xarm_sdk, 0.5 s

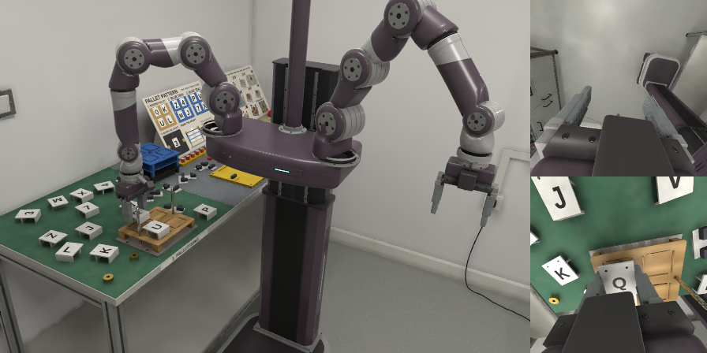R 263 -377 80, 0 0 -100, -100 0 0, 52. L 174 529 323, 0 0 -100, 0 -100 0, 94. Base. Camera 1167 547 817, -80 -42 -43, -48 88 4
right.set_servo_cartesian([263.5, -377.4, 80.3, 179.8, 0.2, -90.1])
right.set_gripper_position(470)
left.set_servo_cartesian([173.6, 528.5, 323.5, 179.9, 0.0, 0.0])
left.set_gripper_position(850)
base.move(0.0, 0.0, 0.0)

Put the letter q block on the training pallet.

right.set_servo_cartesian([263.3, -377.5, 65.2, 180.1, 0.2, -90.1])
right.set_gripper_position(379)
left.set_servo_cartesian([173.6, 528.3, 323.5, 179.9, 0.0, 0.0])
base.move(0.1, 0.0, 0.0)
